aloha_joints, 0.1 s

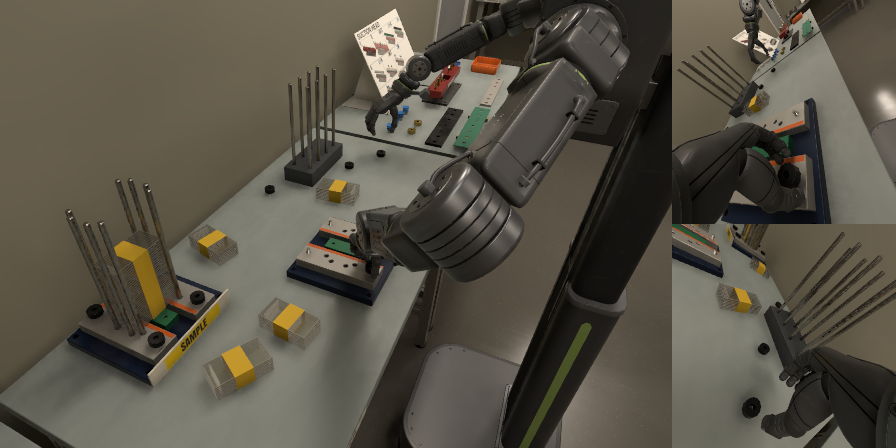R joints 53 65 -86 90 88 -25 -22, 496 -309 87, 0 0 -100, 78 63 0, 45, tips 13 11 105, 17 69 105, 3 69 105, -11 69 102, -23 71 91. L joints 36 74 -89 117 -126 18 173, 321 225 55, 0 -1 -100, -50 86 -1, 38, tips 12 -14 105, 20 -65 105, 5 -64 105, -8 -34 55, -18 -33 50. Torso joints 905. Base. Camera 103 882 691, 33 -72 -61, -91 -42 1
[0.637, 1.285, -1.548, 2.048, -2.208, 0.314, 3.017, 0.48, 0.012, -0.014, 0.105, 0.020, -0.065, 0.105, 0.005, -0.064, 0.105, -0.008, -0.034, 0.055, -0.018, -0.033, 0.050, 0.924, 1.142, -1.498, 1.579, 1.535, -0.433, -0.380, 0.56, 0.013, 0.011, 0.105, 0.017, 0.069, 0.105, 0.003, 0.069, 0.105, -0.011, 0.069, 0.102, -0.023, 0.071, 0.091, 0.905, 0.000, 0.000, 0.000]

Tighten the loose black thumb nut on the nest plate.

[0.151, 1.254, -1.012, 2.075, -2.297, 0.418, 3.050, 0.48, 0.013, -0.013, 0.105, 0.020, -0.066, 0.106, 0.005, -0.064, 0.105, -0.008, -0.034, 0.055, -0.018, -0.033, 0.050, 0.924, 1.142, -1.497, 1.579, 1.535, -0.434, -0.380, 0.56, 0.013, 0.010, 0.105, 0.017, 0.069, 0.105, 0.003, 0.068, 0.105, -0.011, 0.070, 0.102, -0.023, 0.071, 0.091, 0.905, 0.000, 0.000, 0.000]
